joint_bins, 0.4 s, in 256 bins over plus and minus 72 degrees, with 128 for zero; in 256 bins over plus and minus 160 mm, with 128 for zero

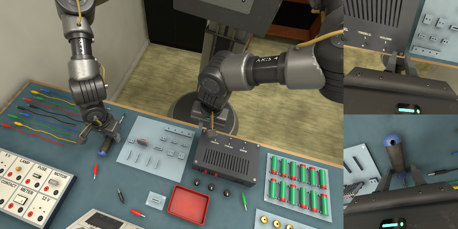R joints 86 10 -125 61 -55 13 -45, 615 -183 17, 0 0 -100, 20 -98 0, 52. L joints 98 14 -124 114 -58 -5 17, 435 130 90, 0 0 -100, 20 -98 0, 22. Torso joints 781. Base. Camera 777 200 719, -45 -28 -85, -50 86 -2

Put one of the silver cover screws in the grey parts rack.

138 131 127 139 126 130 134 120 127 127 128 127 128 127 128 43 125 128 128 128
